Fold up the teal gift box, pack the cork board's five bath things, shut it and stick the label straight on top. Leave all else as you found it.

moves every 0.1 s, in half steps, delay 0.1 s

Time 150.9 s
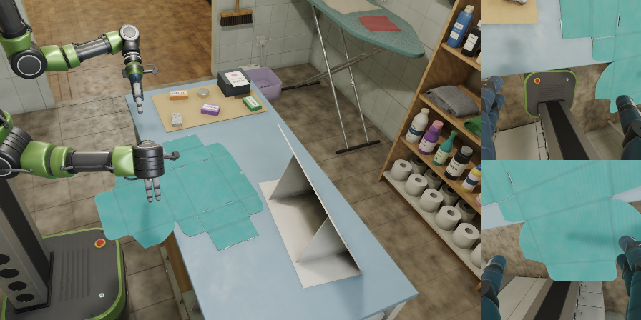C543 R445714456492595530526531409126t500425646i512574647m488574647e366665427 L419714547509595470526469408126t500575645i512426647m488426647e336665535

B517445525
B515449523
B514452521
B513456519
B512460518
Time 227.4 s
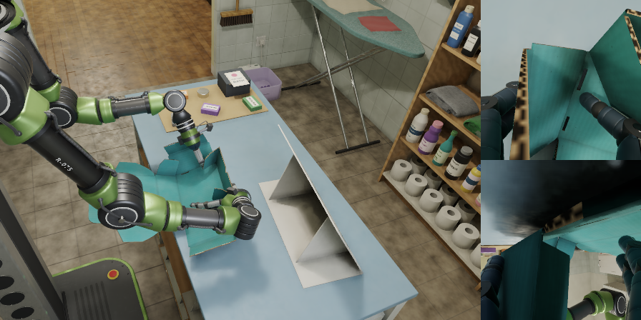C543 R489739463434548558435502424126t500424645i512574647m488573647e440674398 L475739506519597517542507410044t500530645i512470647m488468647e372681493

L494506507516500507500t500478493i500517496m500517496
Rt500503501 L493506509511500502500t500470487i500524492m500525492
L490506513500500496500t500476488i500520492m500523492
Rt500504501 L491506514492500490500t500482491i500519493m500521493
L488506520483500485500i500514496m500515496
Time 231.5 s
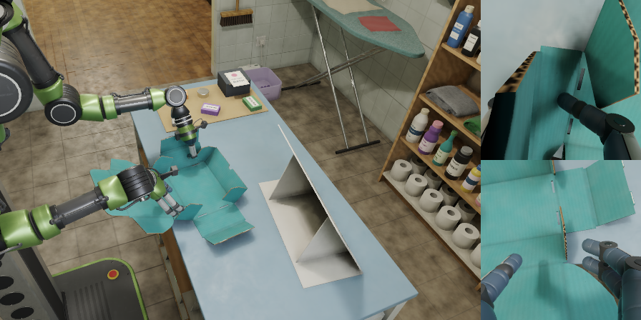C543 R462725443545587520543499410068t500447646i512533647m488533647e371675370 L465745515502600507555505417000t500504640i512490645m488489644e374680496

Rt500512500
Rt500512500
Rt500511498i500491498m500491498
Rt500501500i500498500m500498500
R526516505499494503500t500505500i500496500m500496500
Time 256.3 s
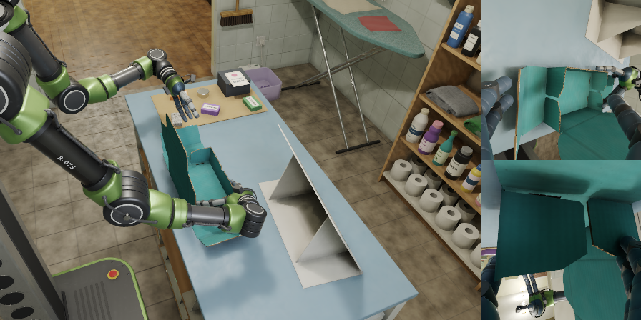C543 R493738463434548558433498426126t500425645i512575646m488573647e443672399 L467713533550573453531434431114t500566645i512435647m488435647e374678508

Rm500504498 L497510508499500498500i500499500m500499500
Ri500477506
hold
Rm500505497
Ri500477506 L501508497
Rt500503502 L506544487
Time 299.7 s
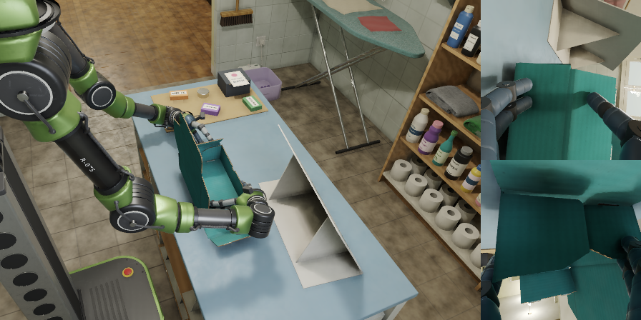C543 R502738463438550561429499429126t500425646i512576646m488574647e446677399 L483732515570527434512404474065t500541646i512458647m488459646e394677513

L506508478536506520500t500506499i500494499m500491499
L509504479542506524500t500501500i500499500m500498501
L507506480544504526500m500498501
Rt500502501 L508506482544504526500m500501501
L509506484544504526500t500492500i500505500m500506500
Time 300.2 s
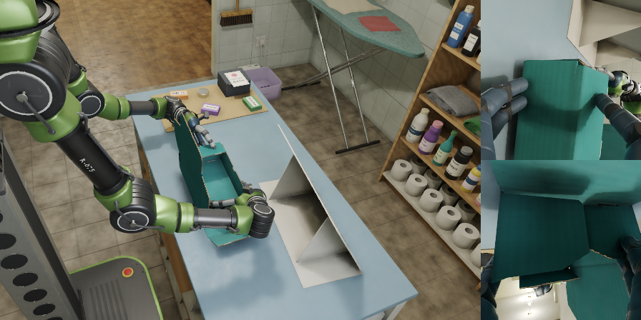C543 R502738463438550561429499429126t500425645i512576646m488574647e446677399 L485734511561553442524417449078t500548645i512454647m488453646e387680505

L508504486544504524500m500506500
L505502490531502518500
Lt500494500i500505500m500505500
Lt500501500i500499500m500500501
Lt500502500m500499500
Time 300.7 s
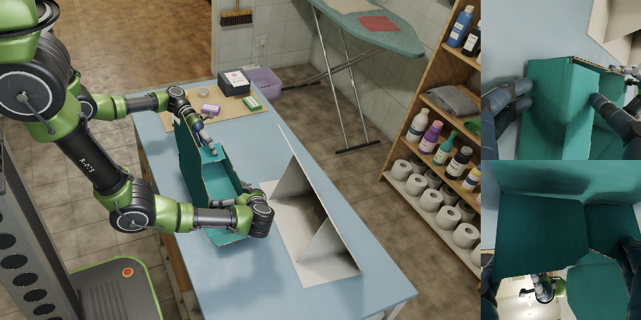C543 R502738463439550561429499430126t500425645i512576646m488573647e446677399 L486735510552573456532435432065t500541645i512460647m488459646e382681500

Rm500533479 Lt500503500
Li500499500
hold
hold
Rt500502502 L500500500
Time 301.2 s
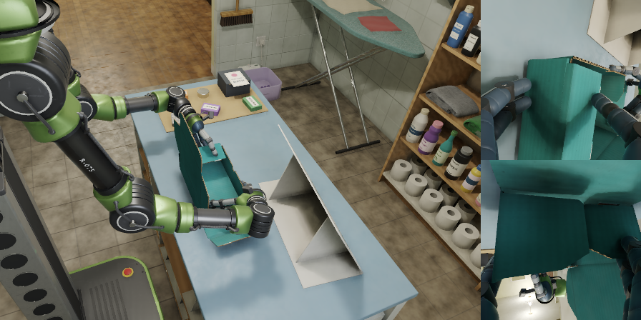C543 R502738463439550561429499430126t500425645i512576646m488574648e446677399 L486735510552573455532435432070t500545645i512458647m488458646e382681500

L501502497508502503500i500505500m500505500
L502504495525502514500t500493500
Rt500502501m500533477 L505508490544504524500
L504508488555502532500t500492500i500503500m500504500
R491508499507498497500m500533477 L504508488559502535500t500494500i500504500m500505500
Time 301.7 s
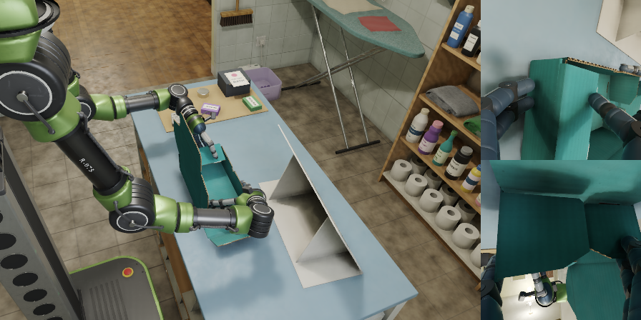C543 R502738463439550562429499430126t500425646i512576646m488573647e446677399 L486736509545582466536448422061t500540645i512462647m488461646e382681499

R490508502507494497500m500533478 L503506492556502534500t500494500i500505500m500505500
R489506504507490497500m500533478 L503506497553502531500t500494499i500505499m500505499
R489506504507490497500 L502506499544500526500t500495499i500505499m500505499
Rt500503500 L500506500537500518500t500495499i500505499m500505499
Rm500535477 L497506503530500512500t500496500m500504500
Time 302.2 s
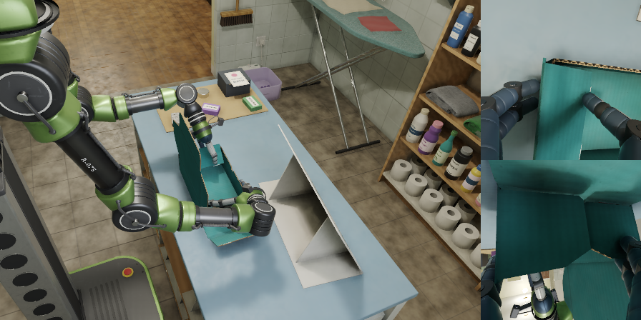C543 R501738464436550559432499427126t500425646i512575646m488571647e447677399 L486738508525597503542492410047t500533644i512469646m488468646e383681496

L495506509524500508500t500496500i500503500m500504500
Rm500536477 L494506511519500503500t500496500i500503500m500504500
L492506514513500499500t500495500
L491504514504500494500
Rm500537476 L491504514499500492500
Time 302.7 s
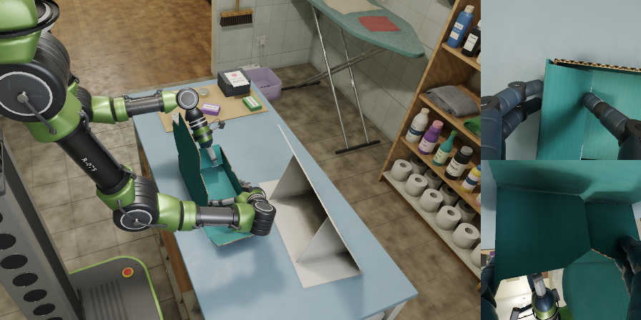C543 R501738464436550558432499426126t500425645i512575646m488571647e448677399 L486739510522596515542504409044t500533645i512473646m488473646e383681495

L494502511
Rm500538475
Rt500502502
Rm500539475 L500502504500498500500
hold
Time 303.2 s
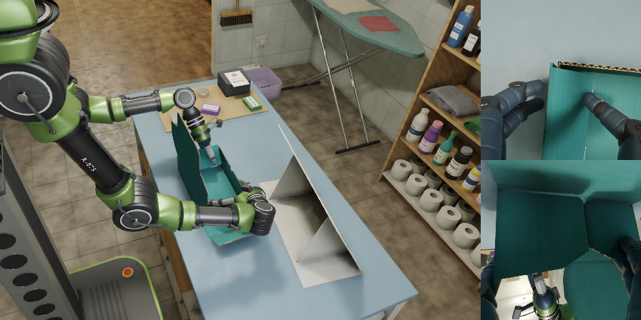C543 R501738464436550558432499427126t500425645i512575646m488571647e447677399 L485739511526596514542502409043t500534645i512473646m488473646e381682495

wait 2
Rt500503501m500539474
hold
Rt500504501m500539473
hold
Rm500540472
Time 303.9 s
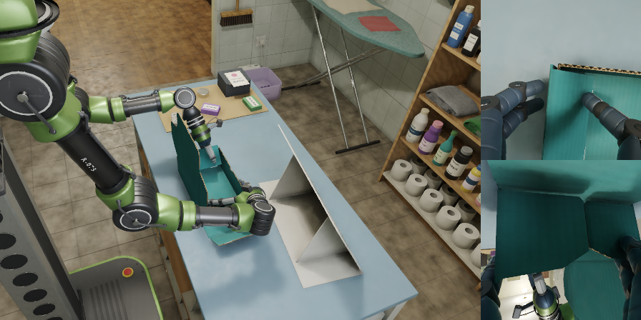C543 R501738464436549559432499427126t500425646i512575646m488572648e447677399 L485740512525596514542502409043t500533645i512473646m488473646e381682495

L498500501
Rt500502501m500538473
Rm500537474
hold
Rm500536475
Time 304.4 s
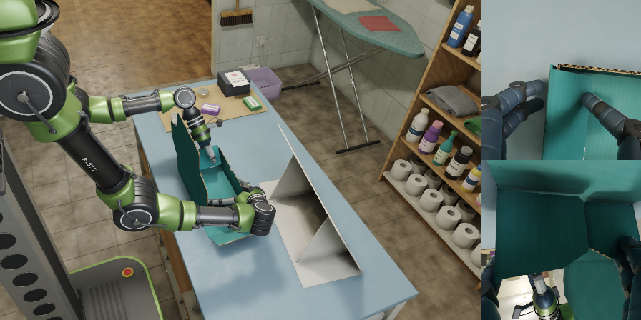C543 R501738464436549559432499427126t500425646i512575646m488571648e448677399 L485739512525596514542502409042t500532645i512473646m488473646e381682495

hold
Rt500503501
Rm500537476
Rm500538476
Rm500538475
hold
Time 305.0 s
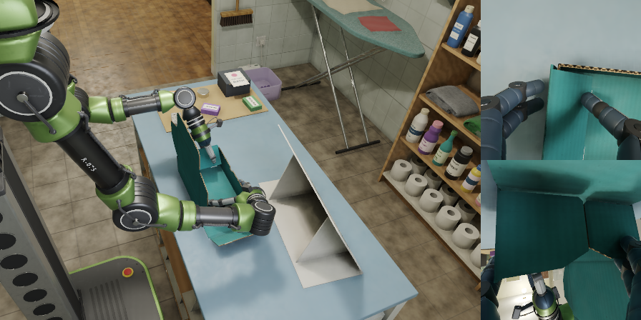C543 R501738464436550559432499427126t500425645i512575646m488571648e447677399 L485739512525596514542502409042t500532645i512473646m488473646e381682495

hold
hold
Rm500536475
Rm500534476
Rm500532477
Rt500502501m500531479
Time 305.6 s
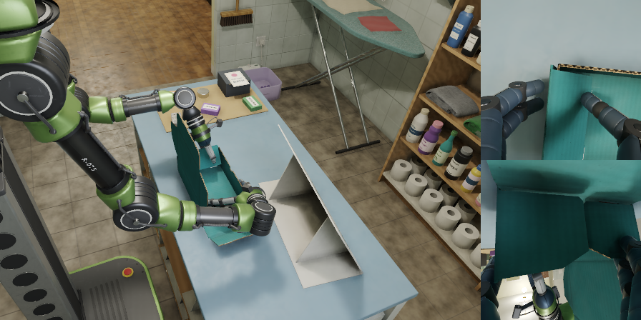C543 R501738464436549559432499427126t500425645i512575646m488571648e448677399 L485739512525596514542502409042t500532645i512473646m488473646e381682495

Rm500531480
Rm500532480
Rm500533480
Rm500534480
Rm500535480
Rt500504501m500535479
Rm500536479
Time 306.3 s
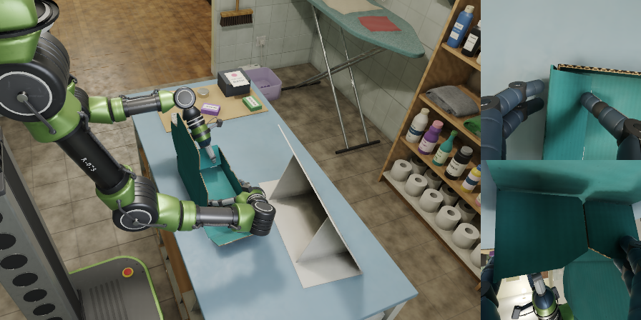C543 R501738464436550558432499426126t500425645i512575646m488570647e447677399 L485739512525596514542502409042t500532645i512473646m488473646e381682495

Rm500536478
hold
Rt500503502m500537477
hold
Rm500538476
Rm500538475 Lt500494499i500502500m500502500
Rt500503501m500538474
Li500502500
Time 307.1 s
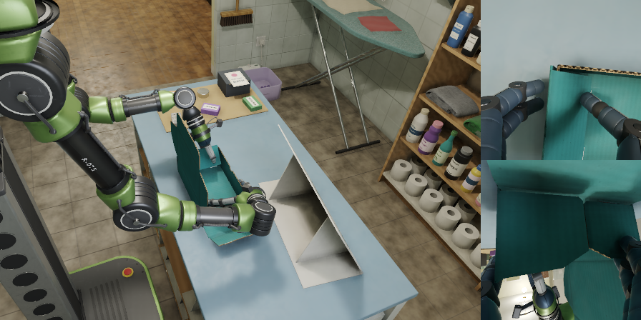C543 R501738464436549559432499427126t500425646i512575646m488571648e448677399 L485739512525596514542502409041t500531645i512473646m488473646e381682495

Rm500539473
Rt500502501
Rm500536474
Rm500536476
Rm500536476
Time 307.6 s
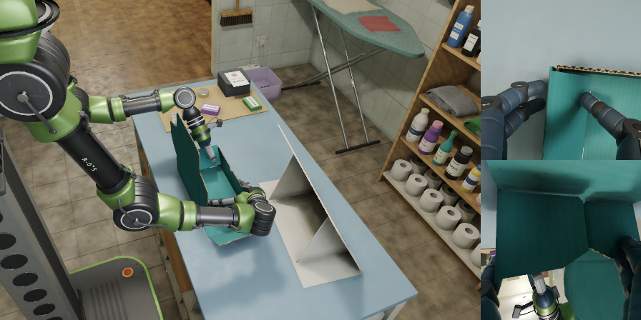C543 R501738464436549559432499427126t500425646i512575646m488571648e448677400 L485739512525596514542502409038t500530645i512475646m488475646e381682495

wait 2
Rm500537476
hold
Rm500538475
Rt500503501
Rm500539475
Rm500539474 L500502500503500501500
